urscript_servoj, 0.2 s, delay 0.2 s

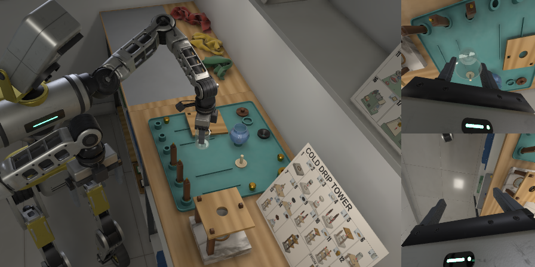R joints 105 11 -75 86 -76 109 -101, 403 5 361, 0 0 -100, 0 100 0, 110. L joints 44 111 -56 118 99 -75 52, 269 472 181, -1 0 -100, -66 76 0, 53. Torso joints 437. Base. Camera 1059 -234 1205, -54 48 -69, 63 77 4
servoj([1.8347, 0.1869, -1.3023, 1.4968, -1.3230, 1.8976, -1.7554]) # right
rq_move(0) # right
servoj([0.7698, 1.9397, -0.9778, 2.0681, 1.7295, -1.3064, 0.9041]) # left
rq_move(131) # left
set_torso([0.437])
set_base([0.000, 0.000, 0.0000])

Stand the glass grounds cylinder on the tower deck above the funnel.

servoj([1.8343, 0.1879, -1.3019, 1.4970, -1.3224, 1.8978, -1.7557]) # right
servoj([0.7935, 1.4897, -0.6897, 1.8478, 1.5445, -1.6938, 0.8795]) # left
rq_move(147) # left
set_base([0.000, 0.000, -0.0002])
